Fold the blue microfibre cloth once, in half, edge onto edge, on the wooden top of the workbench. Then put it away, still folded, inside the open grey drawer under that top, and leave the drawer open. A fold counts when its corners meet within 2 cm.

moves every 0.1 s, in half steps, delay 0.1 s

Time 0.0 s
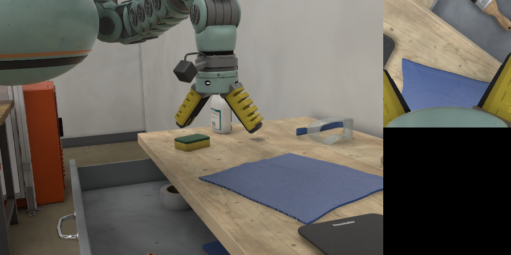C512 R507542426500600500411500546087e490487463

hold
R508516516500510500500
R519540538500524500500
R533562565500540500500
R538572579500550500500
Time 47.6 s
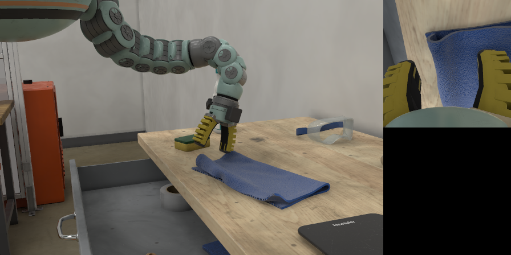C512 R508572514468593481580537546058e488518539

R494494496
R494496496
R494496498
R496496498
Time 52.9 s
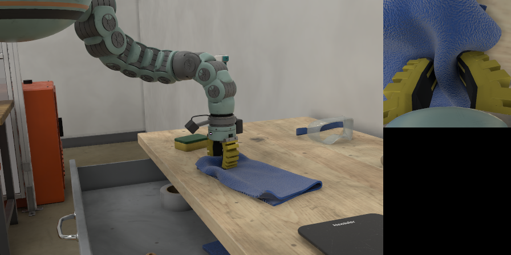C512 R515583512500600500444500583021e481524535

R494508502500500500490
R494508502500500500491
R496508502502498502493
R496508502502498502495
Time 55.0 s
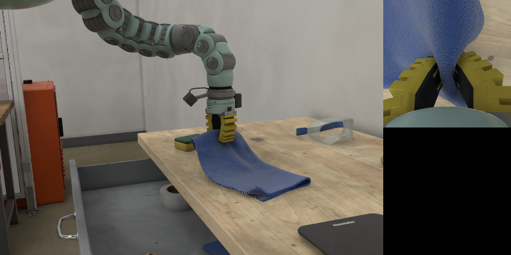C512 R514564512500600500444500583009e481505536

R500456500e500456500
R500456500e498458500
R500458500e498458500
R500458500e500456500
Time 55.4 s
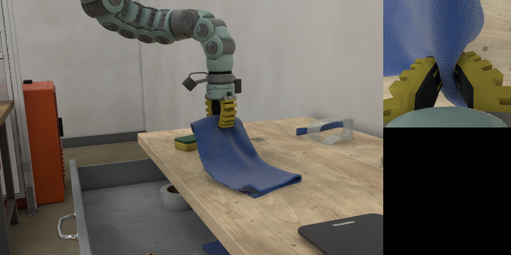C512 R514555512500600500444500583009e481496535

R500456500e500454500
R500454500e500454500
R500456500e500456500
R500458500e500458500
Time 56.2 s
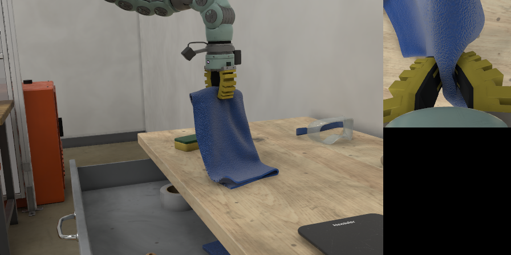C512 R514538512500600500444500583009e481478535

R500476500e498470498
R500488500e498484498
Re500496500
hold
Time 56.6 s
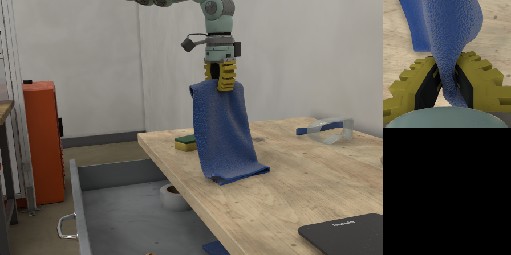C512 R514535512500600500444500583009e481474535

hold
hold
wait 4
R502484510498506498500
R503468522496510498500
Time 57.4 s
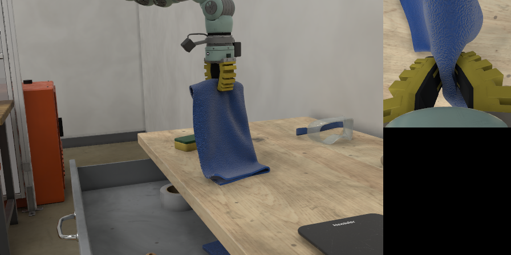C512 R514534512500600500444500583009e480474536

R505458532496514498500
R505458534496516498500e495482532
R505458542496516500500e493482536
R507456546494518498500e493480538
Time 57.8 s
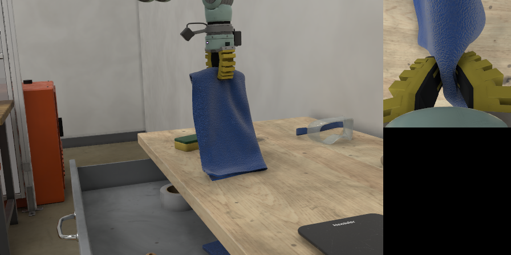C512 R515526519501600497453503588009e479469543

R509458550494520498500e493484538
R509460554494520498500e493482538
R509466554494520498500e495484536
R511470554494520498500
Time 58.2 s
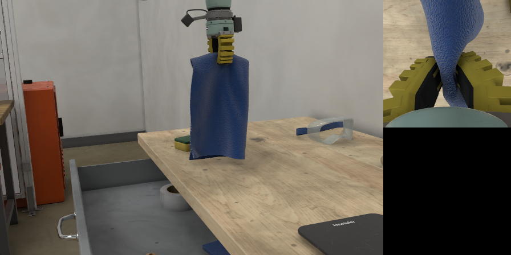C512 R516518530502600493465508593008e477466551

R509476548496518498500
R507478544496516498500
R505484540496512498500e500498518
R503490534496510500500
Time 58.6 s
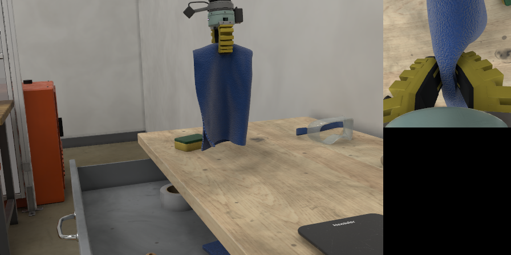C512 R518513539503599489477511597008e477463556

R502496520
hold
hold
hold
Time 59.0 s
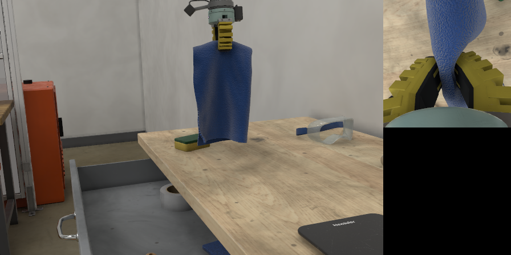C512 R518512543502599488480512597008e477463557

hold
hold
hold
hold
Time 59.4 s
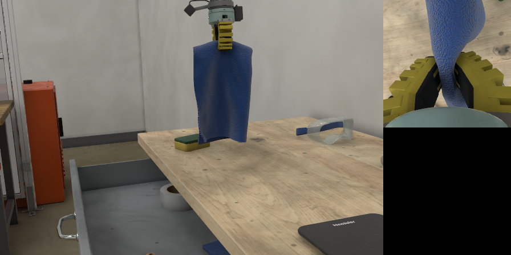C512 R518512543502599488480512597008e477463557

R504508480
R509516460498502498500
R511526444496502498500
R511532444496500500500
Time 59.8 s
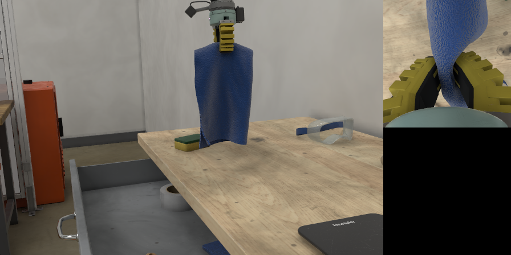C512 R519514538503599487481513597008e479466553

R509540436496500500500
R509544436496500498500
R511548436494500498500
R511550438494500498500
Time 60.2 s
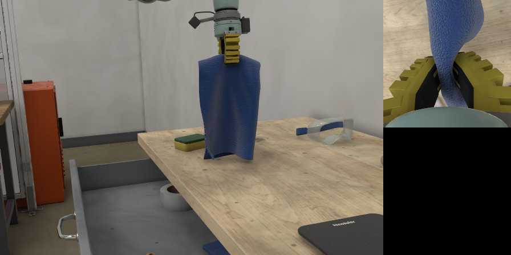C512 R522523525503599484480517597008e481472545

R511554442494500498500
R511556444494500498500
R509556450496500498500
R509552454496500496500
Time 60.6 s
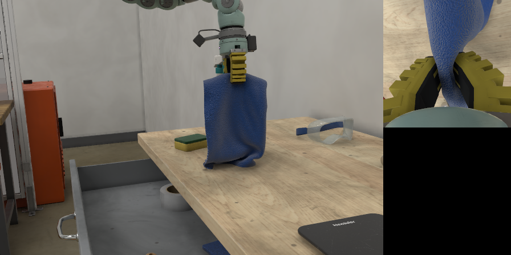C512 R524534513503598479480521596008e484478535

R507548460496500498500
R507540468496500498500
R504522480
hold
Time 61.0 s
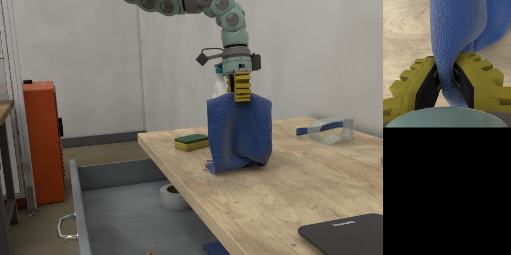C512 R526544505504597476480524595008e485481528

hold
hold
hold
hold
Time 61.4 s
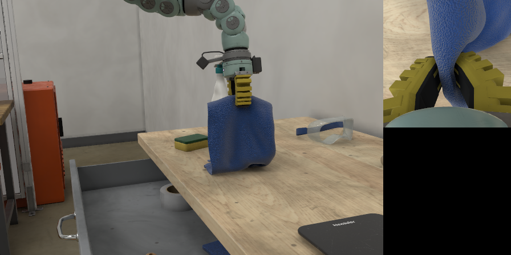C512 R526544505505597476480524595008e485481528

hold
hold
hold
hold
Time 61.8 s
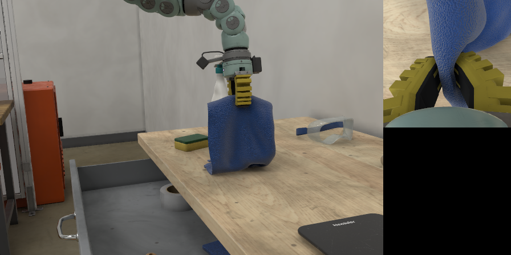C512 R526544505505597476480524595008e485481528

hold
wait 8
R498484514510502500500
R495468528518502502500
R495458536522500505500
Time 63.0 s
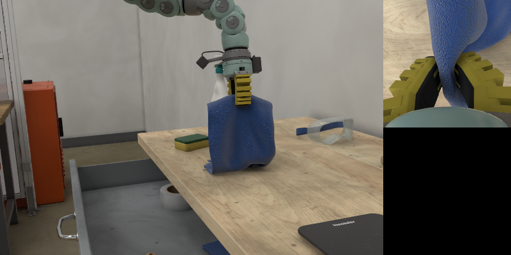C512 R525542507504598480481520596008e484480529

R495460538522500505500
R495462536522500505500
R495464534522500507500e510472508
R495466530520500506500e512472506
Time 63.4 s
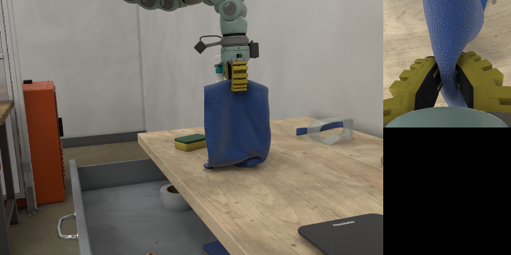C512 R524533514502600495481505598008e485476531

R495468530518500504500
R495472526516500504500
R495476522514500504500
R500486514
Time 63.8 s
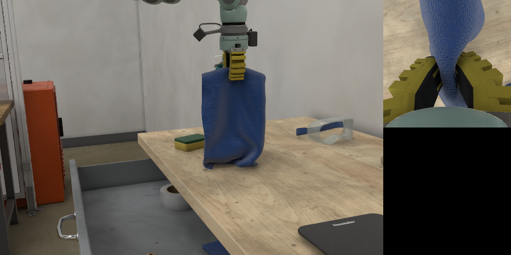C512 R523527519498600508480492598008e486472532

hold
hold
R498500500502500500500
hold
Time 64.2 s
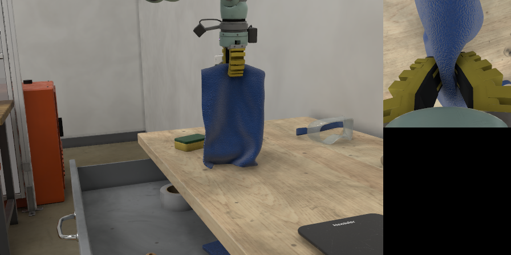C512 R523526521498600510480490598008e487471533

hold
hold
hold
hold
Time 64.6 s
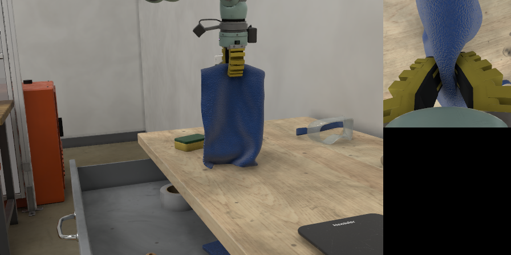C512 R522526521498599510480489597008e487471532

hold
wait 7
R502496500
R502480504
R504464512498502500500e506472520
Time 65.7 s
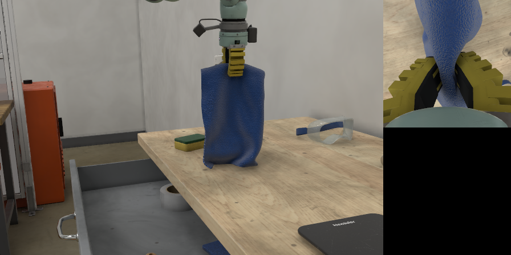C512 R523525521498599511480489597008e487471533

R507454522e507464528
R511452530498504500500e507466528
R513460542498504500500
R517472556498506500500
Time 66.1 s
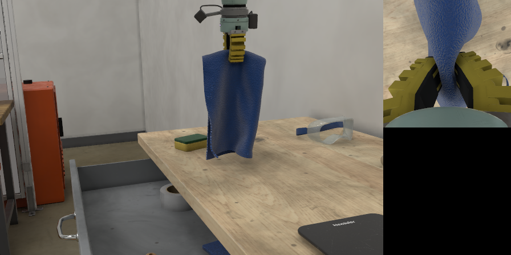C512 R524516527499600509482491598008e488464539

R519482564498504500500
R520488566498504500500
R518492568498504500500
R518496566498506498500
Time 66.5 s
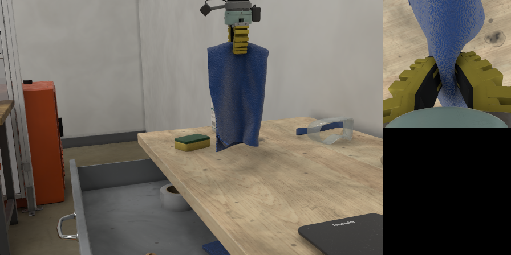C512 R528513541498600507485493599008e489461545

R519500564
R517506556498504498500
R513510548
R511512540500504500500
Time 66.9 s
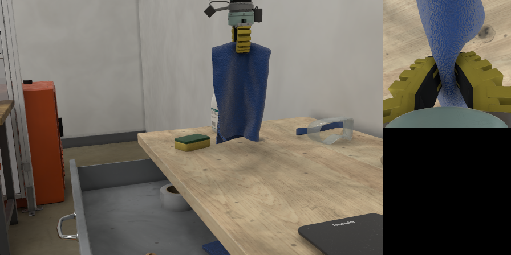C512 R531514553499600505488495599008e491460547

R509512532
R509508524
R502506514
R502500504500502498500
